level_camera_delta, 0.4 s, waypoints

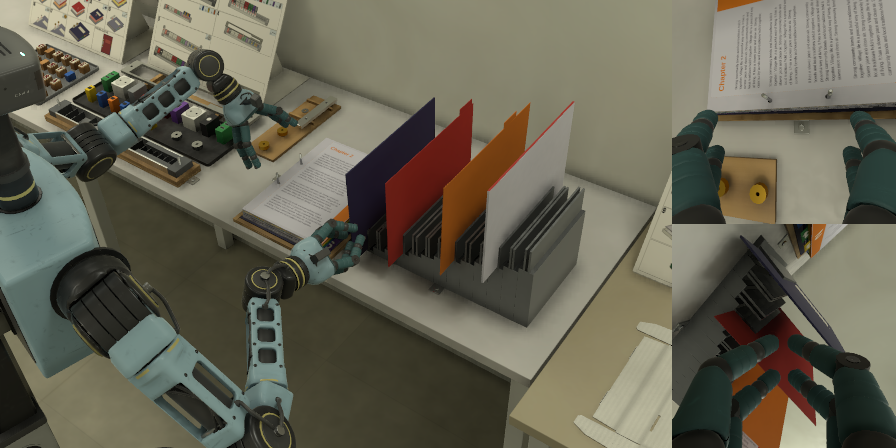R -47 1084 1155, 68 14 72, -49 -63 60, 6, tips 19 -12 131, 19 11 131, -19 11 131, -19 -11 131. L -220 1116 1510, 53 84 -15, -60 24 -76, 112, tips 19 66 131, 19 -66 131, -19 -66 131, -19 66 131. Base. Camera 1211, -5 67 74, 100 7 0

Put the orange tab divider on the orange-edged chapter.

R610452423469488445501t500500500i500500500m500500500r500500500 L500500500500500500500 B500500500
